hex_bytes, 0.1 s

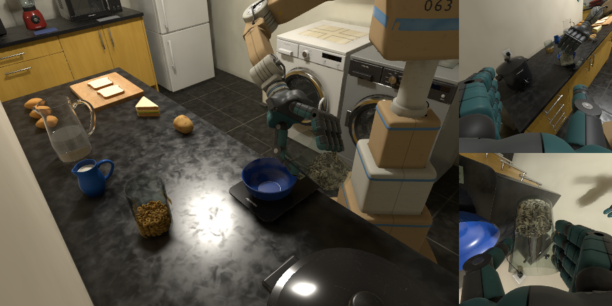R 167 463 616, 33 47 -82, 69 -71 -13, 84, tips 0 -60 180, 43 50 184, 14 50 184, -14 50 184, -43 50 184. L 578 322 416, -95 30 -4, 5 30 95, 156, tips 0 97 180, 43 -93 183, 14 -93 183, -14 -93 183, -43 -93 183. Camera 1538, -4 59 81, 100 7 0

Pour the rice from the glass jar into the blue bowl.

8257FD7CE7C57DD8AE8DF800800800800800800800800800800800800800800800800800801800800800000800800800800800800800800800800800800800800800
